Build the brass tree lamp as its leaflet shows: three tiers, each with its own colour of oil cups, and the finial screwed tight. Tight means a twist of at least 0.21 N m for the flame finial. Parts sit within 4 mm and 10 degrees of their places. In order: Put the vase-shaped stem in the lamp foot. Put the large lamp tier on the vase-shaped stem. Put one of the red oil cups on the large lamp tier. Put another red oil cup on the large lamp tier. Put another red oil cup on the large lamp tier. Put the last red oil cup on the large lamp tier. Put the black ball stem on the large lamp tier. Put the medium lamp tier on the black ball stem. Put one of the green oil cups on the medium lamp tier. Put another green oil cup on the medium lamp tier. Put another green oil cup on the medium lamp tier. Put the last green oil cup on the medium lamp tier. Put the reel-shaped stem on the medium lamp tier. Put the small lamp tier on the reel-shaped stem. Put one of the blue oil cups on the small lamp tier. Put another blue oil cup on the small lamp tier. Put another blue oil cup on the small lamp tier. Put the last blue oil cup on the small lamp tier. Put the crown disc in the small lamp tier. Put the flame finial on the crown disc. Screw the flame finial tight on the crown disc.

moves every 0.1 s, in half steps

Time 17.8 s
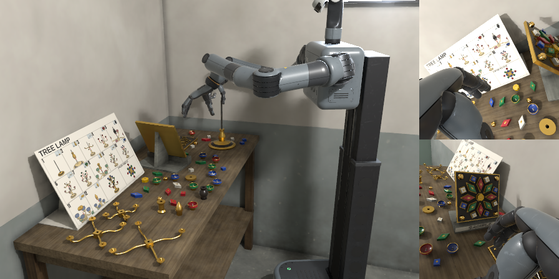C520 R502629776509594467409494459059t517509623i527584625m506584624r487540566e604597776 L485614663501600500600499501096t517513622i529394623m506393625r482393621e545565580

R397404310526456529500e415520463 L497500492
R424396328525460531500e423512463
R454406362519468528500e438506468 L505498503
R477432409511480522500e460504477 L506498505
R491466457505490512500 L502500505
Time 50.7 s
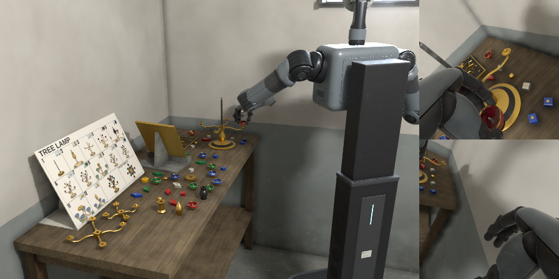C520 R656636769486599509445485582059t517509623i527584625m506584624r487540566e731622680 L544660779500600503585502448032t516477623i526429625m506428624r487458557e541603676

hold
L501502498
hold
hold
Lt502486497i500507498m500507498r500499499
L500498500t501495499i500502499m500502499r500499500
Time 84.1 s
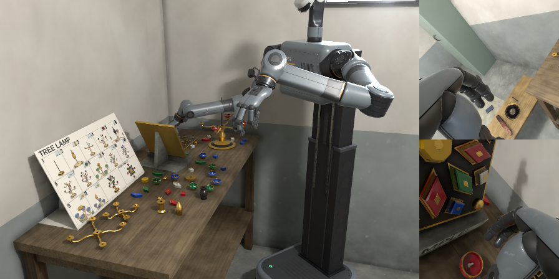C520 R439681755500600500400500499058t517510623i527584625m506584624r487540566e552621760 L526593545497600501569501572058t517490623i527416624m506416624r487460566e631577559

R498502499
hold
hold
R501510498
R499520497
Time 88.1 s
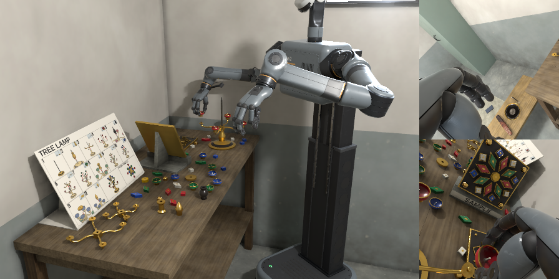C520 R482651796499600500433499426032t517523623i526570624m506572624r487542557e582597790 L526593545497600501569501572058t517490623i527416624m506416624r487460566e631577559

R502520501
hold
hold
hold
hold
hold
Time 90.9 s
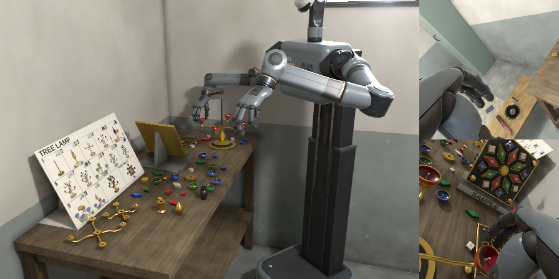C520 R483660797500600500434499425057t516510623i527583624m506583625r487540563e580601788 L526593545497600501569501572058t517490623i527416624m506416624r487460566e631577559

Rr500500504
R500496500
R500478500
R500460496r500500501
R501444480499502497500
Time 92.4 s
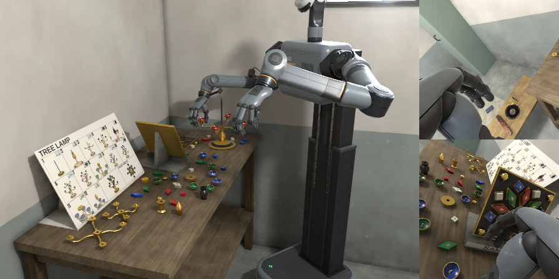C520 R483650745510599488428499431057t516510623i527583624m506584625r487540567e583604786 L526593545497600501569501572058t517490623i527416624m506416624r487460566e631577559

R499522396494504495500
R499520396493504496500
R501520397491504495500
R501520397491504495500
R501522397494506495500
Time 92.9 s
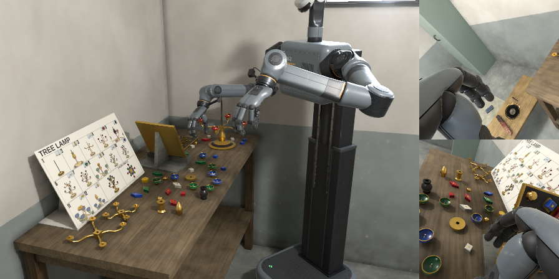C520 R483656717515597481425499434057t516510623i527583624m506584625r487540567e576612779 L526593545497600501569501572058t517490623i527416624m506416624r487460566e631577559

R499522396494506495500
R499520396494504495500
R501520397494504495500
R501522397493504496500
R501522397491506495500
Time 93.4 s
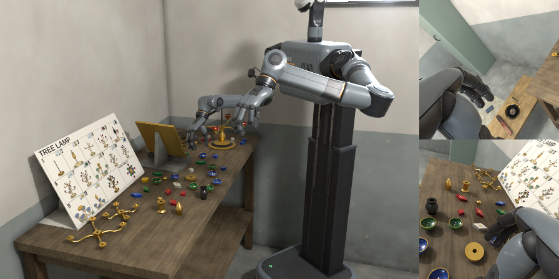C520 R483662688519595475422499438057t516510623i527583624m506584625r487540567e568621767 L526593545497600501569501572058t517490623i527416624m506416624r487460566e631577559

R501520397492506494500
R501520397494504495500
R501522397493504496500
R501522397493506496500
R501522397494506495500
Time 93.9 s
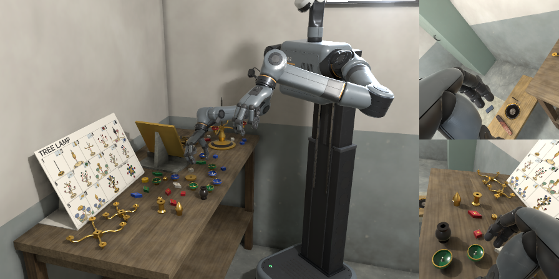C520 R483668659523592468419500442057t516510623i527583624m506584625r487540567e562629749 L526593545497600501569501572058t517490623i527416624m506416624r487460566e631577559

R501520397494504495500
R500522399493504496500
R501526411493506496500
R502530427495504497500
R501532454496504498500
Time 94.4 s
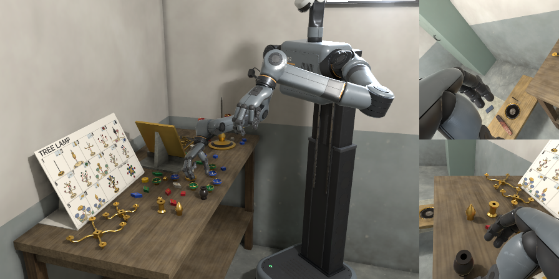C520 R483675635526589462417500444057t516510623i527583624m506584625r487540567e557631730 L526593545497600501569501573058t517490623i527416624m506416624r487460566e631577559

R501530476496502498500e495498484
R500518491e494498499
Re496500503
R501500503500502500500
hold
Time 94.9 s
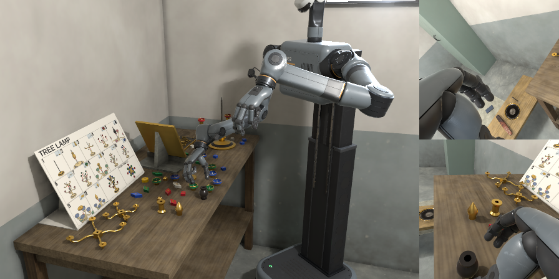C520 R483678633526588461416500446057t516510623i527583624m506584625r487540567e556631728 L526593545497600501569501572058t517490623i527416624m506416624r487460566e631577559

hold
R504510493
R507524486e492496498
R510534480e486494502
R510538480t500503500i500497500m500497500
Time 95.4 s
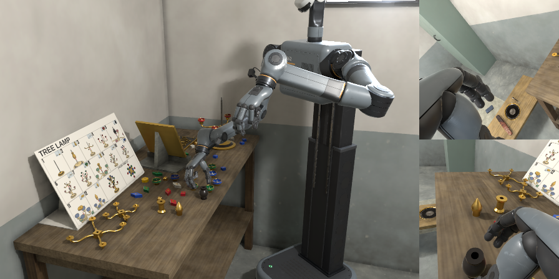C520 R485683630526588461416500446057t516510623i527583624m506584625r487540567e555630728 L526593545497600501569501572058t517490623i527416624m506416624r487460566e631576559

R512536481t500509500i499491500m500492500
R511530483499500502500t500512500i499488500m500488500e496500491
R509520487t500511500i499489500m500488500e489496499
R504514493t501502500i500499500m500499500e490496502
R502508496t501512497i500495499m500495498r500500498
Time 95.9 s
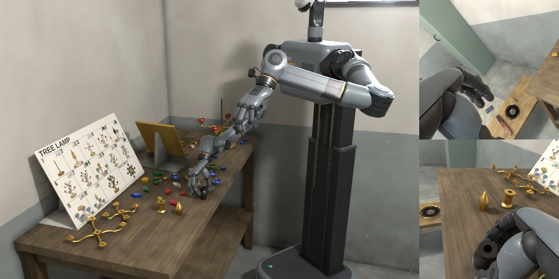C520 R487690627525588461416500446035t517521624i526572624m506572625r487540567e553630726 L526593545497600501569502572058t517490623i527416624m506416624r487460566e631576559

Rt503525493i499489498m500490496r500500497
Rt503533489i499484496m500485495r500500497
Rt503530490i499484496r500500497
Rt504533488i498480494m500484494r500500497
Rr500500497
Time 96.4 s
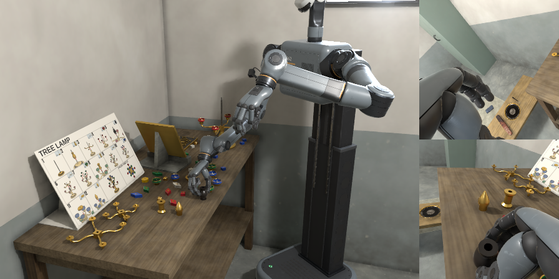C520 R487690626525588461416500446029t516525623i526571624m506570624r487540562e553630726 L526593545497600501569501572058t517490623i527416624m506416624r487460566e631577559

Rr500500497
Rr500500497
hold
hold
R500480500r500501499
R502460505
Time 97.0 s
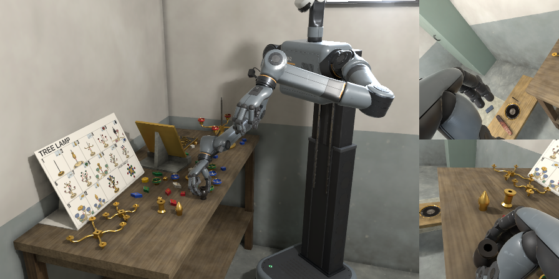C520 R487689627525588461416500446029t516525623i526571624m506570624r487540558e553630726 L526593545497600501569501572058t517490623i527416624m506416624r487460566e631577559

R502446530500498500500
R507446562500496500500t505533488r500501499
R511448584498496499500
R514452595498496499500
R514454599500494500500
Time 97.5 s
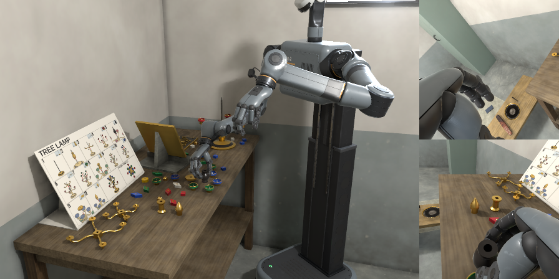C520 R490675643526588461417500444029t516525623i526570624m506570624r487542557e557629744 L526593545497600501569501572058t517490623i527416624m506416624r487460566e631577559

R514456599500494500500
R514454599500494500500
R513454601501494498500
R513454601499494497500
R514456599498494499500
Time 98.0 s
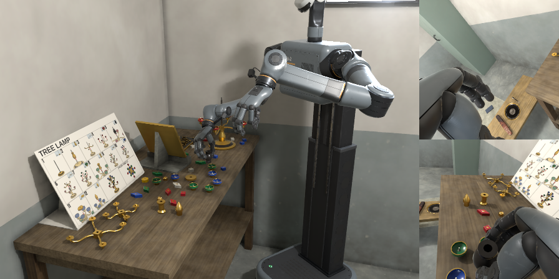C520 R494663671528588463420500440029t516524623i526570624m506570624r487542557e563619768 L526593545497600501569501572058t517490623i527416624m506416624r487460566e631577559

R514454599500494500500
R514454599501494498500
R513454601501494498500t506533488m500484495r500501499
R513454601500494500500
R514454599
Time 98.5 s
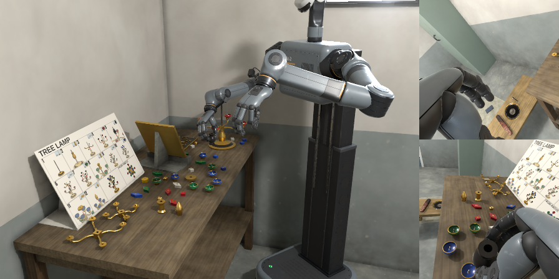C520 R498652698530589464423500436029t516524623i526570624m506569624r486543556e572601787 L526593545497600501569501572058t517490623i527416624m506416624r487460566e631577559

R515456602498496499500e552452534
R515456602501494498500e551460524
R513454601501494498500
R513454601500494500500
R513456601500494500500
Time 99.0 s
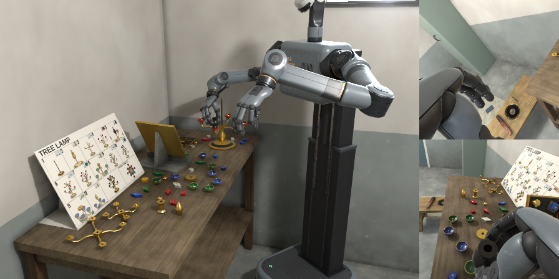C520 R502640725531589465426499432029t517524623i526570624m506569624r486543556e587591793 L526593545497600501569501572058t517490623i527416624m506416624r487460566e631577559

R513456601501494498500
R513454601499494497500
R513454601e524508492
R513456601500496500500e516514490
R515456602500494500500e506504496
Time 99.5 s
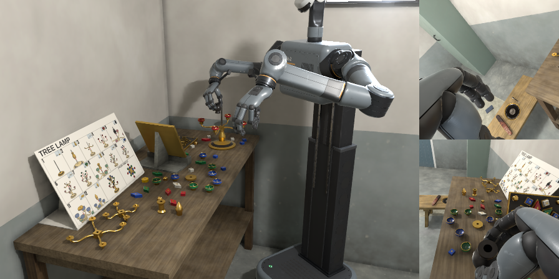C520 R506628752533589467429499429029t517524623i526570624m506569624r486543556e595590792 L526593545497600501569501572058t517490623i527416624m506416624r487460566e631577559

R513454601501494498500e496512495
R513454601499494497500e489508499
R514456599
R513460592500496500500
R511468580500496500500
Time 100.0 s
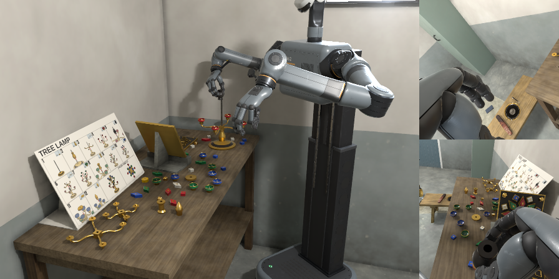C520 R510617778534588468433499426029t517524623i526570624m506569624r486543556e593589793 L526593545497600501569501572058t517490623i527416624m506416624r487460566e631577559

R508484558500496500500
R505498539
R502502519501498498500
hold
hold
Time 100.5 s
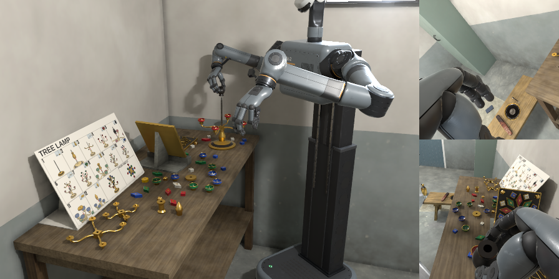C520 R511615788536588469434500425029t517525623i526570624m506569624r486543556e591587794 L526593545497600501569501572058t517490623i527416624m506416624r487460566e631577559

R502498501
hold
R502502501503500499500
R501508503506500496500
R501510503506500496500
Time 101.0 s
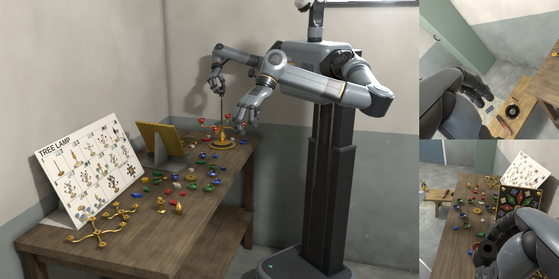C520 R512616788537588472434503425029t517525623i526570624m506569624r486543556e591587794 L526593545497600501569501572058t517490623i527416624m506416624r487460566e631577559

R500510500
R501510498
R500510500
R500510500
R500510500
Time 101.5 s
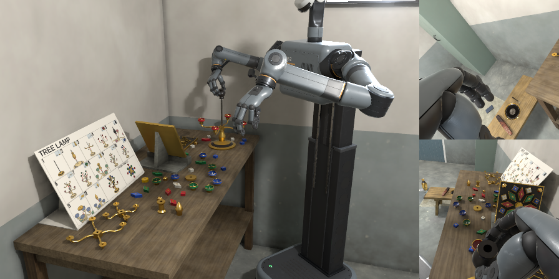C520 R512619788537588472434504425029t517525623i526570624m506569624r486543556e591588794 L526593545497600501569501572058t517490623i527416624m506416624r487460566e631577559

R500506500
R500502500
hold
hold
R500500500
R500516500
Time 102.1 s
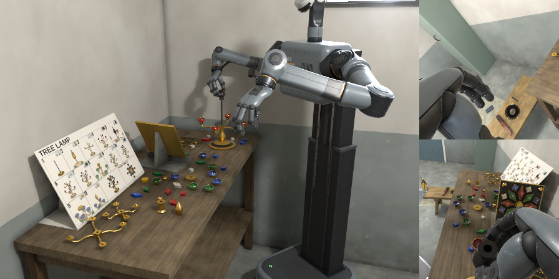C520 R512621788537589472434504425029t517525623i526570624m506569624r486543556e591588794 L526593545497600501569501572058t517490623i527416624m506416624r487460566e631577559

R502536501
R502560501
R500576500e500518491
R501584498e498520490
R502584501
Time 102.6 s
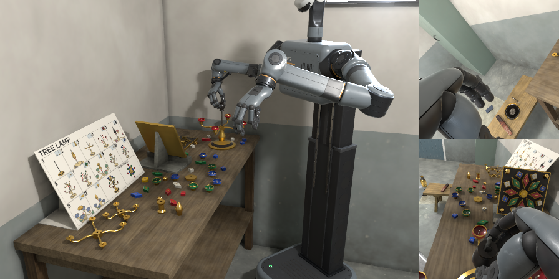C520 R512640788537588472434504425029t517525623i526570624m506569624r486543556e591593792 L526593545497600501569501572058t517490623i527416624m506416624r487460566e631577559

R502584501
R503582499
R503568499
R502552501
R502534501
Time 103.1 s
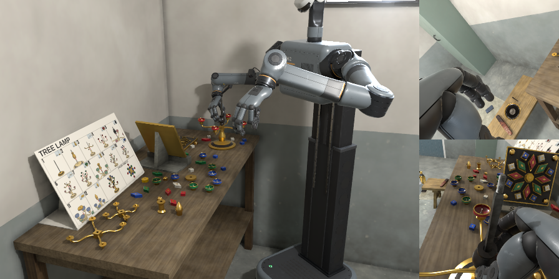C520 R512658788537588472434503425029t517525623i526570624m506569624r486543556e588599789 L526593545497600501569501572058t517490623i527416624m506416624r487460566e631577559

R503520499m500484493
R503510499
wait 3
R502504501t502517496i499491498m500492497
Rt499500500i500499500m500499500
R502502501t500499500i500501500m500501500
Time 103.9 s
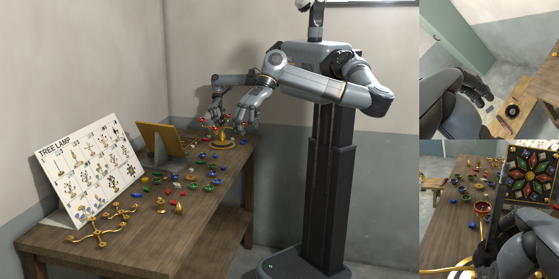C520 R512660788537589472434503425030t517523623i526571624m506569624r486543556e587600788 L526593545497600501569501572058t517490623i527416624m506416624r487460566e631577559

Rt500499500i500501500m500502500
Rt500499500i500502500m500502500
Rt500498500i500502500m500503500
Rt500490500i501509500m500509500r500499504
Rt500487500i501515500m500513500r500497506
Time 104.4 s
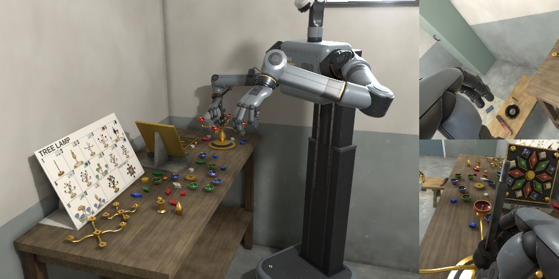C520 R512660788537589472434504425040t517519623i526576624m506575624r486542557e587600788 L526593545497600501569501572058t517490623i527416624m506416624r487460566e631577559

Rt500490500i501511500m500509500r500497507
Rt500496500i500503500r500499506
R497496501i500497500r500500504
R493480505r500501503
R483460511
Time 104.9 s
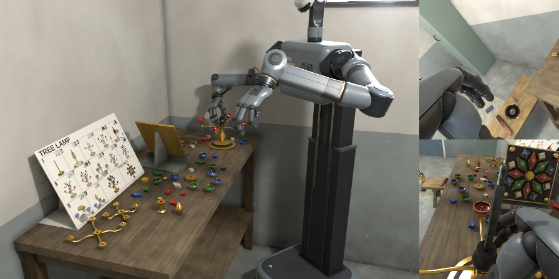C520 R511658789537588472434504425058t517510623i527584625m506584624r487540566e587599788 L526593545497600501569501572058t517490623i527416624m506416624r487460566e631577559

R472442515500502500500r500500501
R461430509500506500500
R446430486500512500500
R432438461500514500500e473486509
R427448445500516500500
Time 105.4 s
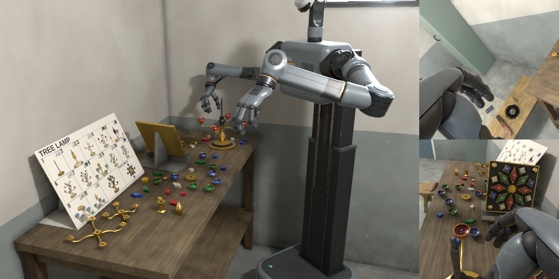C520 R499641787535589470429504430057t517510623i527583625m506584624r487540567e581595791 L526593545497600501569501572058t517490623i527416624m506416624r487460566e631577559

R428456438500516500500
R428462434500516500500
R428462434499518502500
R429464432499518502500
R429464432500516500500
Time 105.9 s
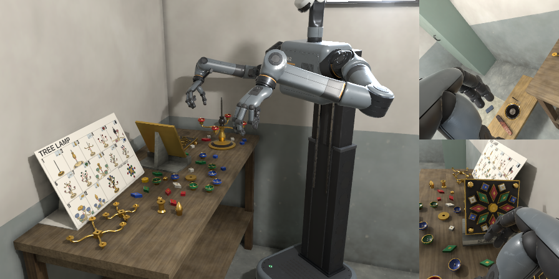C520 R479630769530589464419504442057t517510623i527583625m506584624r487540567e571595791 L526593545497600501569501572058t517490623i527416624m506416624r487460566e631577559

R429464432500516500500e454490497
R429464432499518502500e453486496
R429464432499518502500
R429462432499516502500
R429464432499516502500
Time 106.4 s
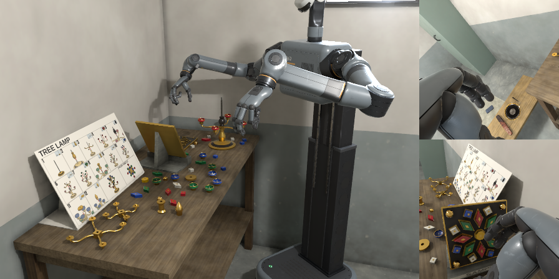C520 R459620750525588460411504455057t517510624i527583625m506584624r487540567e556591789 L526593545497600501569502572058t517490623i527416624m506416624r487460566e631576559

R430466435499518502500
R436468440500516500500
R446472448502512501500
R459480461501510503500
R474488476499508502500
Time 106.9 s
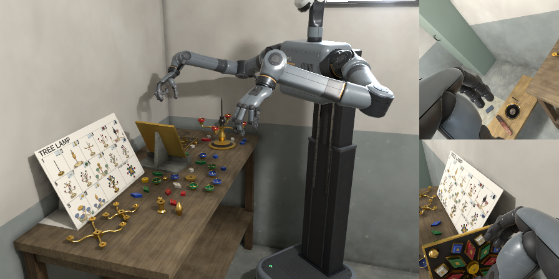C520 R443612735519589458406505467057t517510623i527583625m506584624r487540567e542587784 L526593545497600501569501573058t517490623i527416624m506416624r487460566e631576559

R488494489
hold
hold
hold
B500500501
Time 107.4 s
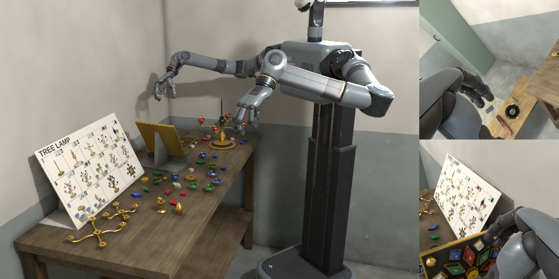C520 R441611734518588457405504468057t517510623i527583625m506584624r487540567e541587784 L526593545497600501569501572058t517490623i527416624m506416624r487460566e631576559

B500500506
B500500515
B500500527
R502498496 L504500497 B500500538
R501498494 B500500547
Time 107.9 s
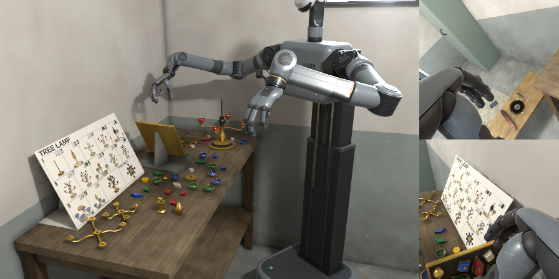C520 R438611722521588458408504462057t517510623i527583625m506584624r487540567e535587778 L536593539497600501564501577058t517490623i527416624m506416624r487460566e640576560

B500500555
L504500497 B500500562
R501500498 L503500499 B500500568
B500500573
B500500577
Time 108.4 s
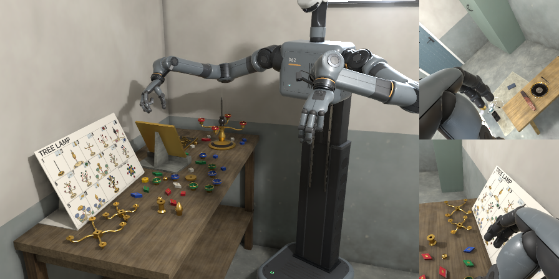C520 R435611677530588464419504441057t517510624i527583625m506584624r487540567e516587755 L574593523497600500544501590058t517490623i527416624m506416624r487460566e670576568

L503500499 B500500580
R503498499 B500500581
B500500580
B500500578
B500500575
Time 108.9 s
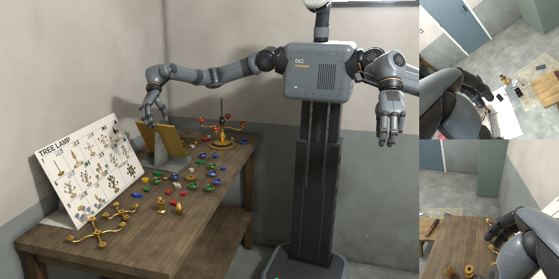C520 R447611622540588475440504420057t517510623i527583625m506584624r487540567e500587721 L625593516497600499515501599058t517490623i527416624m506416624r487460566e704576588

B500500571
B500500566
B500500559
R499500502 L497500501 B500500550
B500500541
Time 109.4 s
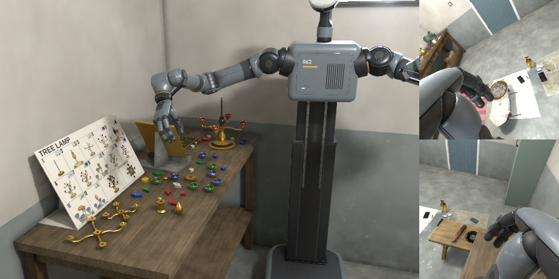C520 R468611583544588485461504408057t517510623i527583625m506584624r487540567e496587691 L666593522497600498491501600058t517490623i527416624m506416624r487460566e725576610

R496500503 B500500531
R496500503 B500500521
B500500511
R496500503 L496500500 B503500502
B510500494
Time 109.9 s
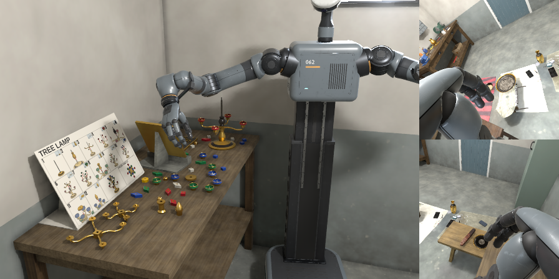C520 R475610572545588488468504405057t517510624i527583625m506584624r487540567e496587682 L677593526497600498484502599058t517490623i527416624m506416624r487460566e730577617

R498502499 L497500496 B520500486
B530499480
B539499475
R497506492 B547499471
R497504496 L496502494 B554498467
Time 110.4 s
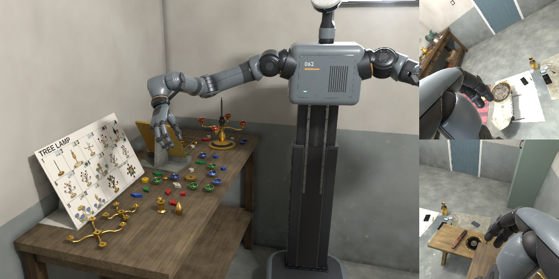C520 R464611567544588485460504408057t517510623i527583625m506584624r487540567e494587675 L661593504497600498492502600058t517490623i527416624m506416624r487460566e721577592

B559498462
R497500501 B563497460
B565497461
B565497460
B564498462
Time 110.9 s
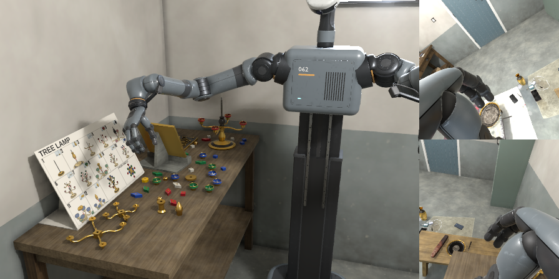C520 R441611559541588478447504415057t517510624i527583625m506584624r487540567e487587661 L626593466497600499507501600058t517490623i527416624m506416624r487460566e699577543

B561498464
B556498466
B550498468
B542499473
B534499480
